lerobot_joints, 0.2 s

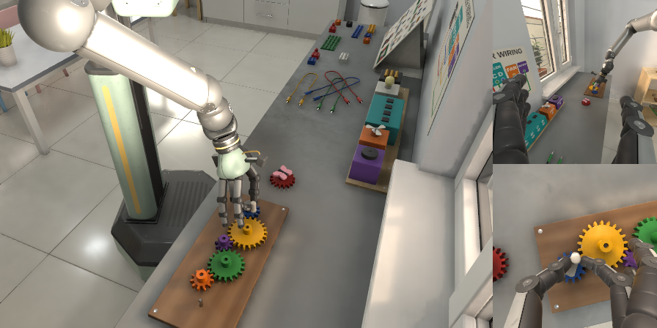R joints 78 96 -125 124 -28 -43 -143, 338 -495 63, 35 -25 -90, -49 -87 5, 10, tips 0 -13 144, 23 79 144, 0 15 146, -23 80 144. L joints 24 46 -6 110 -68 36 132, 482 121 412, 3 -100 -7, -99 -2 -12, 126, tips 0 76 145, 23 -74 147, 0 -74 147, -23 -74 147. Torso joints 758. Camera 349 -1119 714, -3 76 -65, 100 4 0
{"right_j1.pos": 78.2, "right_j2.pos": 95.6, "right_j3.pos": -125.2, "right_j4.pos": 124.2, "right_j5.pos": -28.3, "right_j6.pos": -42.7, "right_j7.pos": -142.9, "right_grip.pos": 8, "right_thumb_x.pos": 0.0, "right_thumb_y.pos": -12.9, "right_thumb_z.pos": 144.5, "right_index_x.pos": 23.0, "right_index_y.pos": 79.3, "right_index_z.pos": 143.7, "right_middle_x.pos": 0.0, "right_middle_y.pos": 14.6, "right_middle_z.pos": 146.4, "right_ring_x.pos": -23.0, "right_ring_y.pos": 79.8, "right_ring_z.pos": 143.9, "left_j1.pos": 23.7, "left_j2.pos": 45.9, "left_j3.pos": -6.3, "left_j4.pos": 110.2, "left_j5.pos": -67.6, "left_j6.pos": 36.4, "left_j7.pos": 131.9, "left_grip.pos": 100, "left_thumb_x.pos": 0.0, "left_thumb_y.pos": 75.8, "left_thumb_z.pos": 144.9, "left_index_x.pos": 23.0, "left_index_y.pos": -74.1, "left_index_z.pos": 146.5, "left_middle_x.pos": 0.0, "left_middle_y.pos": -74.1, "left_middle_z.pos": 146.5, "left_ring_x.pos": -23.0, "left_ring_y.pos": -74.1, "left_ring_z.pos": 146.5, "t1.pos": 757.6}

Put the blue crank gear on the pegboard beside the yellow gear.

{"right_j1.pos": 78.2, "right_j2.pos": 95.5, "right_j3.pos": -125.1, "right_j4.pos": 124.0, "right_j5.pos": -28.4, "right_j6.pos": -42.6, "right_j7.pos": -142.8, "right_grip.pos": 9, "right_thumb_x.pos": 0.0, "right_thumb_y.pos": -15.0, "right_thumb_z.pos": 144.5, "right_index_x.pos": 23.0, "right_index_y.pos": 80.0, "right_index_z.pos": 143.1, "right_middle_x.pos": 0.0, "right_middle_y.pos": 15.2, "right_middle_z.pos": 146.3, "right_ring_x.pos": -23.0, "right_ring_y.pos": 79.8, "right_ring_z.pos": 143.8, "left_j1.pos": 23.7, "left_j2.pos": 45.9, "left_j3.pos": -6.3, "left_j4.pos": 110.2, "left_j5.pos": -67.6, "left_j6.pos": 36.4, "left_j7.pos": 131.9, "left_grip.pos": 100, "left_thumb_x.pos": 0.0, "left_thumb_y.pos": 75.8, "left_thumb_z.pos": 144.9, "left_index_x.pos": 23.0, "left_index_y.pos": -74.1, "left_index_z.pos": 146.5, "left_middle_x.pos": 0.0, "left_middle_y.pos": -74.1, "left_middle_z.pos": 146.5, "left_ring_x.pos": -23.0, "left_ring_y.pos": -74.1, "left_ring_z.pos": 146.5, "t1.pos": 757.6}
